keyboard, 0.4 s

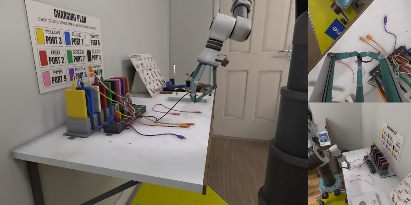R 158 192 788, -31 95 1, -95 -31 2, 0, tips 0 -12 197, 3 2 198, -3 2 198. Base. Camera 286, 0 25 97, 100 2 0

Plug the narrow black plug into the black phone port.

> a55 r36 w14 q16 l2 z56 thumb 0 3 -2 index -5 -3 -4 middle 4 -3 -4
